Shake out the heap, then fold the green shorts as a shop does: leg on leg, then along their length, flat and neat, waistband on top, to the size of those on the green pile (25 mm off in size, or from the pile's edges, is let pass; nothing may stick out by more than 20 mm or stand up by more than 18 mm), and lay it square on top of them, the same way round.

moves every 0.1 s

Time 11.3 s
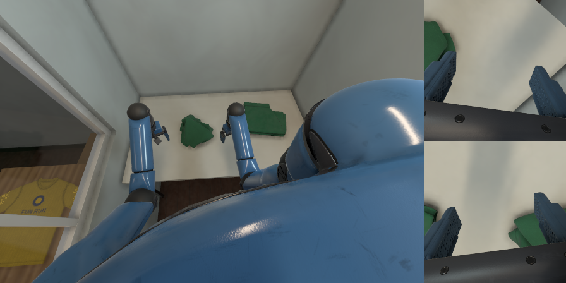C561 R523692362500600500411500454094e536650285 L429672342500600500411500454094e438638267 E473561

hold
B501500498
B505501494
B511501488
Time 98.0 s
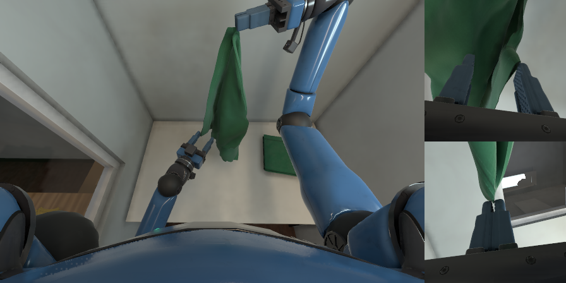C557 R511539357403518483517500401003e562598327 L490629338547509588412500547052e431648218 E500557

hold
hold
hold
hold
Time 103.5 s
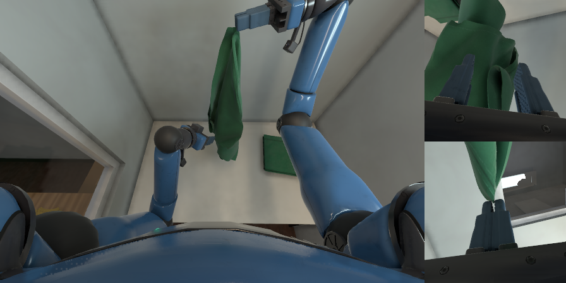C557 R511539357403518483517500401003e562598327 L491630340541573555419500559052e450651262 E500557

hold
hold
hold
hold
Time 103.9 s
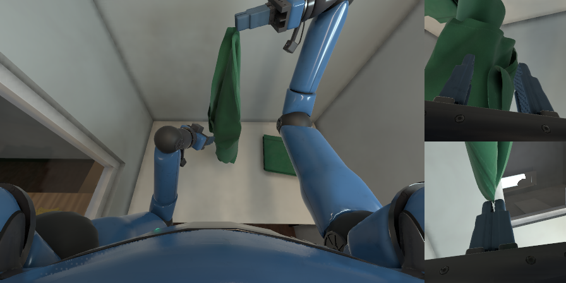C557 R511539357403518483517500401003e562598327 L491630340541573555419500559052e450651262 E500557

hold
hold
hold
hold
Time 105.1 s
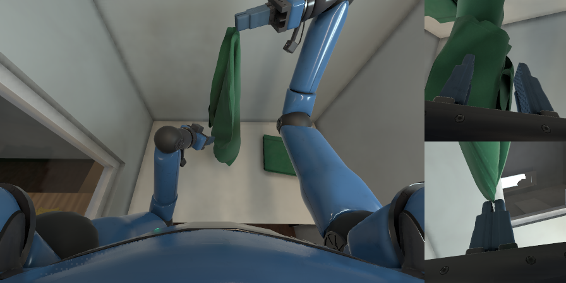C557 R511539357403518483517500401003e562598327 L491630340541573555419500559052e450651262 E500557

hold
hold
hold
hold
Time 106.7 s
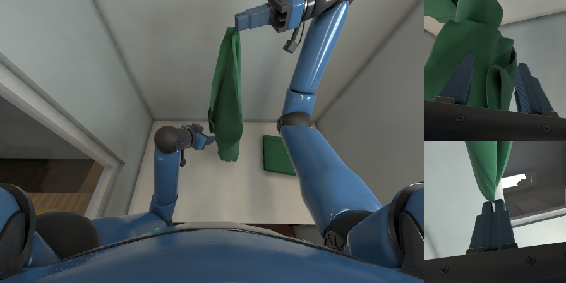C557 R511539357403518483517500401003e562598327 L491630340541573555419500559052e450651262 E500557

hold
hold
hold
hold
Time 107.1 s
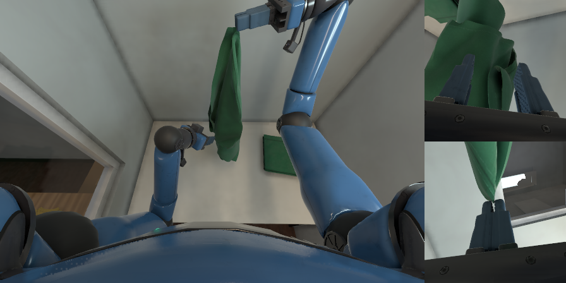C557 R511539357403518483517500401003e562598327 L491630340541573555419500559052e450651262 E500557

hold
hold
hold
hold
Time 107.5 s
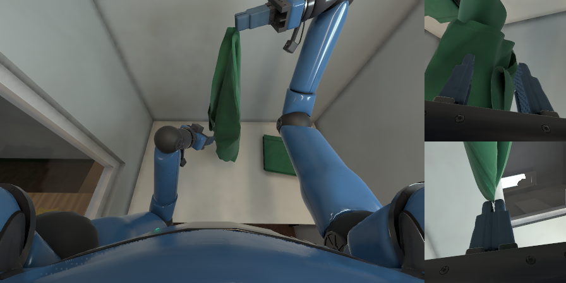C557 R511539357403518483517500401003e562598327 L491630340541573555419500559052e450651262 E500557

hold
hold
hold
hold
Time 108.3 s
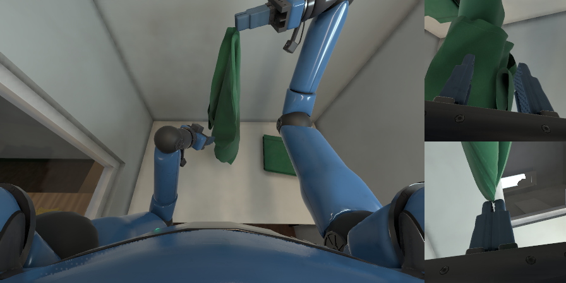C557 R511539357403518483517500401003e562598327 L491630340541573555419500559052e450651262 E500557

hold
hold
hold
hold
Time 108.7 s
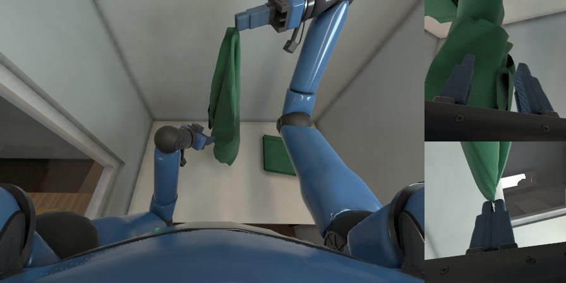C557 R511539357403518483517500401003e562598327 L491630340541573555419500559052e450651262 E500557

hold
hold
hold
hold
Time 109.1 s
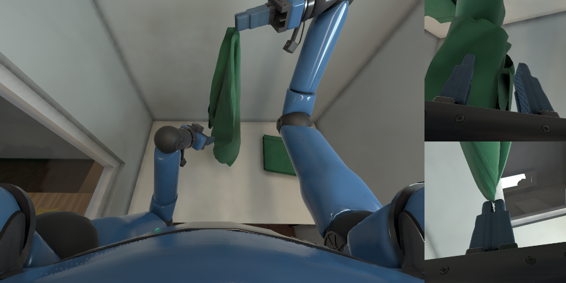C557 R511539357403518483517500401003e562598327 L491630340541573555419500559052e450651262 E500557

hold
hold
hold
hold
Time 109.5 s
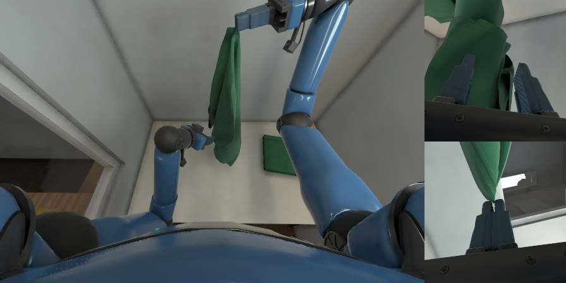C557 R511539357403518483517500401003e562598327 L491630340541573555419500559052e450651262 E500557

hold
hold
L500499500502499499500
L500499501505498497503
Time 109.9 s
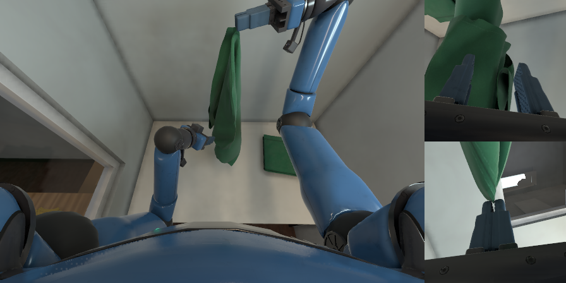C557 R511539357403518483517500401003e562598327 L491630340541572556419500559052e450651261 E500557

L500499502508497495500
L500499503511496493500
L500498504512495493497
L499498505512495493494
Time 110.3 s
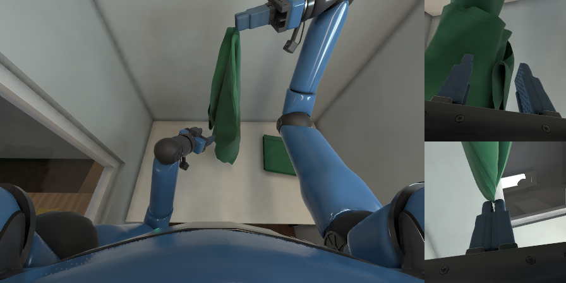C557 R511539357403518483517500401003e562598327 L492630341543559569416499554055e445653250 E500557

L499498506512496493500
L500499507512496493495
L500499507512495493500
L499499507512496493500
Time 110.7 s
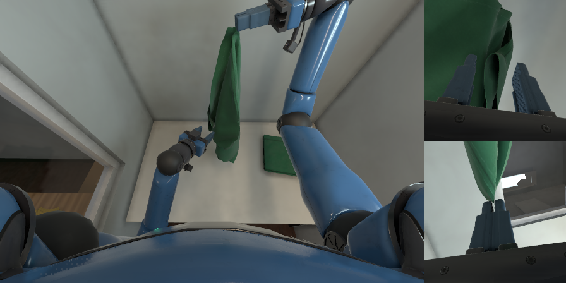C557 R511539357403518483517500401003e562598327 L491629345543540581412499548048e441653238 E500557

L499500507511497494500
L500500508509497495500
L503500512507497496500
L506502516505498497500
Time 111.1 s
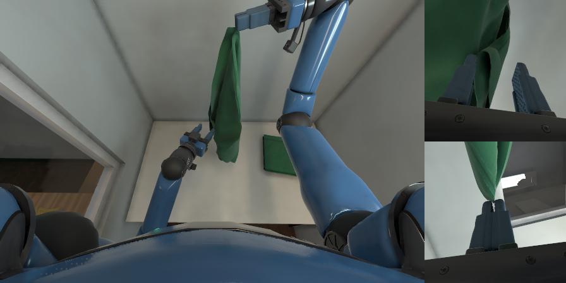C557 R511539357403518483517500401003e562598328 L492629349542525587410500543048e438652234 E500557

L509502519504499498500
L510502520504498498500
L509502517503498498500
L506501512502499499500
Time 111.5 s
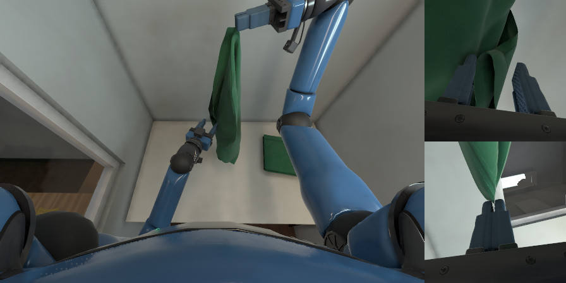C557 R511539357403518483517500401003e562598327 L496630357540519589409500541048e441653239 E500557

L502500506
L500500501501500500500
hold
hold
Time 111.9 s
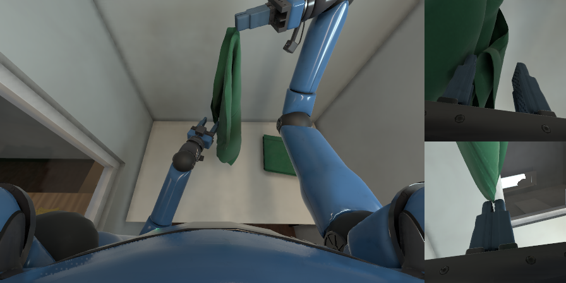C557 R511539357403518483517500401003e562598327 L496631359540517590409500541048e441653241 E500557

hold
hold
hold
hold
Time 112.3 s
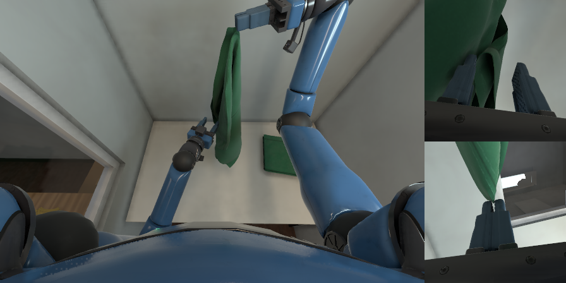C557 R511539357403518483517500401003e562598327 L496631359540517590409500541048e441653240 E500557

hold
hold
hold
hold
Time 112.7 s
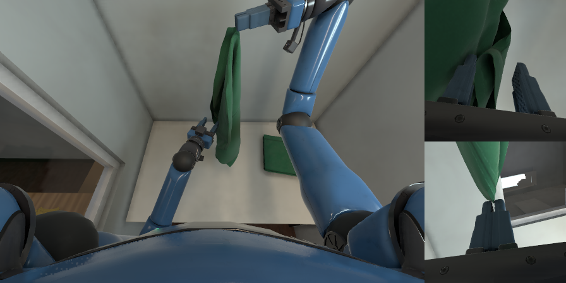C557 R511539357403518483517500401003e562598327 L496631359540517590409500541048e441653241 E500557

hold
hold
hold
hold
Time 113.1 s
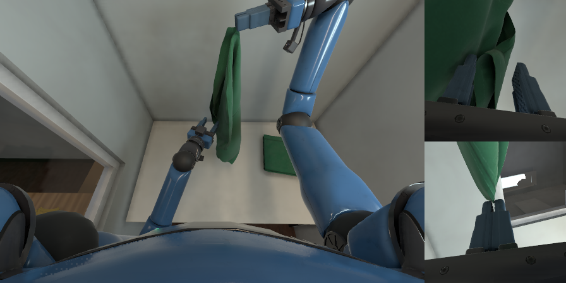C557 R511539357403518483517500401003e562598327 L496631359540518590409500541048e441653241 E500557

hold
hold
hold
hold
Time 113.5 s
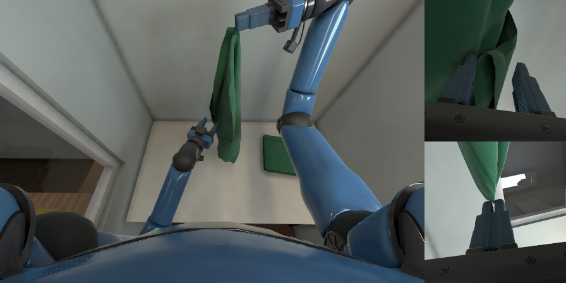C557 R511539357403518483517500401003e562598327 L496631359540517590409500541048e441653241 E500557

hold
hold
hold
hold
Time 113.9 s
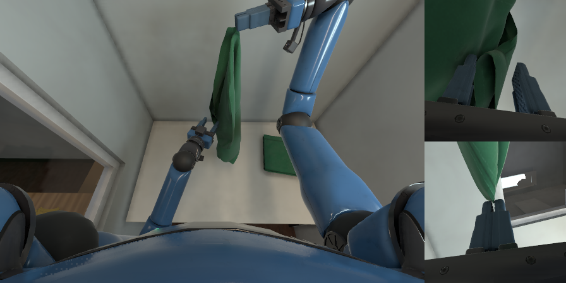C557 R511539357403518483517500401003e562598327 L496631359540518590409500541048e441653241 E500557

hold
L500491498
L501481497500500500505
L501476497
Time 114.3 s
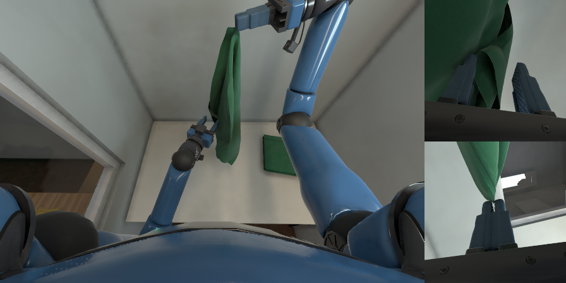C557 R511539357403518483517500401003e562598327 L497628359540518590409500541048e442653242 E500557

L501475496500500500504
L500480495
L500487496
L500497497500501500500
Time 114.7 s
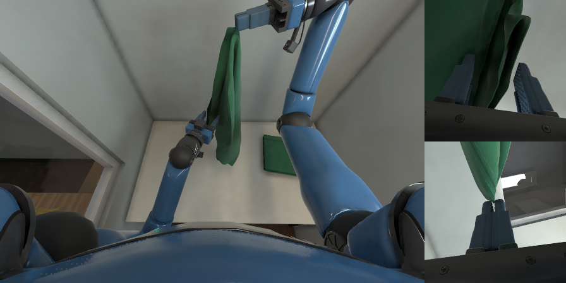C557 R511539357403518483517500401003e562598327 L497618357540518590409500541052e444653245 E500557

L500505497
L499515496
L499522496
L499522498
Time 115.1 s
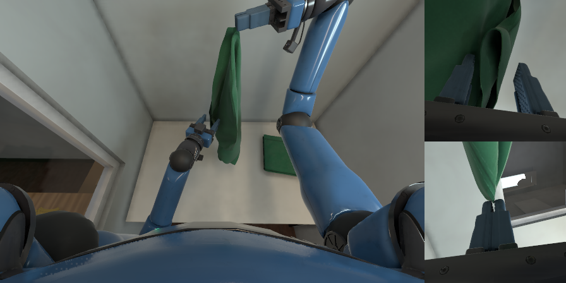C557 R511539357403518483517500401003e562598327 L496624356541518589409500542052e441653241 E500557

L499519499
L499511499
hold
hold
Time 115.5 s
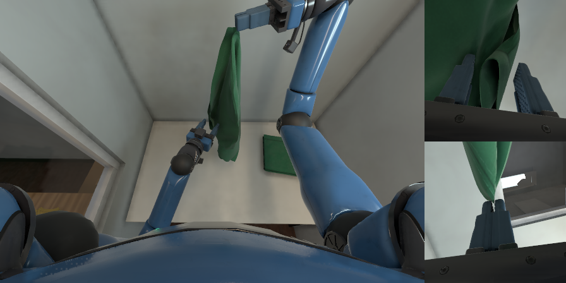C557 R511539357403518483517500401003e562598327 L496630356541518590409500542052e440653238 E500557

hold
hold
hold
hold
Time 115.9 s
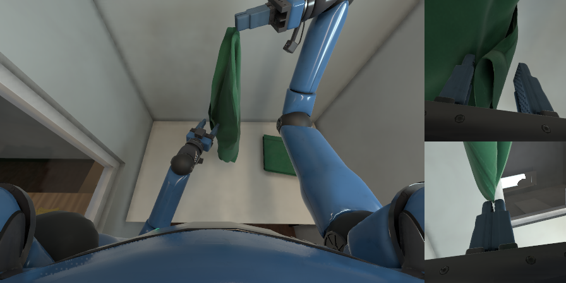C557 R511539357403518483517500401003e562598327 L496630356541518589409500542052e440653238 E500557

hold
hold
hold
hold
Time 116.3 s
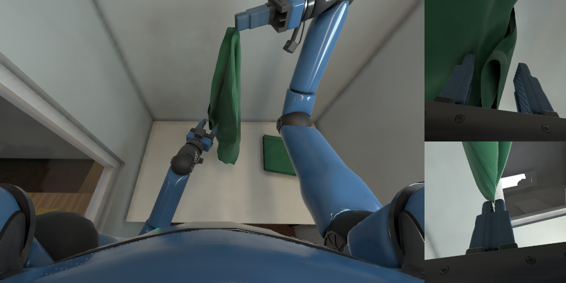C557 R511539357403518483517500401003e562598327 L496629356541518589409500542052e440653238 E500557

hold
hold
hold
hold
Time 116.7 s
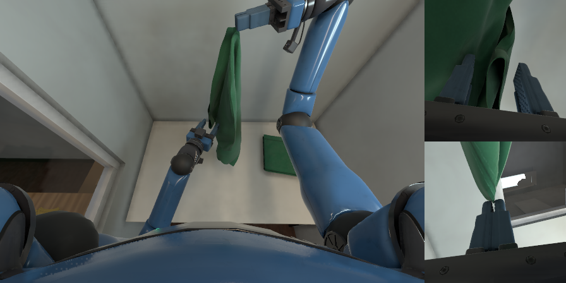C557 R511539357403518483517500401003e562598327 L496629356541518590409500542052e440653238 E500557

hold
hold
hold
hold
hold
